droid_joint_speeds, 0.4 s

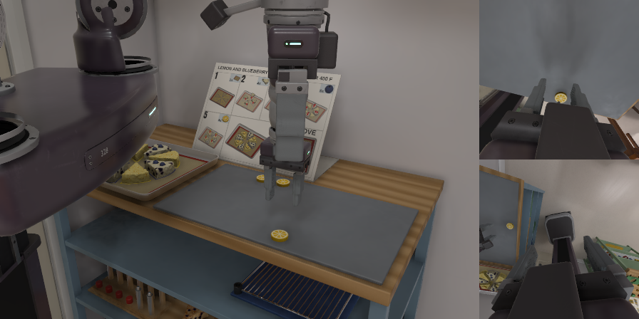R joints -28 10 18 114 0 37 28, 349 -33 325, 0 0 -100, 0 -100 0, 94. L joints 23 35 54 85 -4 6 52, 346 310 71, -1 0 -100, 94 -33 -1, 51. Torso joints 880. Base. Camera 342 -503 480, -10 92 -37, 99 11 -1

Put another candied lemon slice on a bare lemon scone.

[0.00, 0.00, -0.01, 0.00, 0.00, 0.01, 0.00, 0.00, -0.46, -0.11, 0.17, 0.07, -0.20, -0.12, 0.66, 0.46, -0.004, 0.000, 0.000, 0.000]
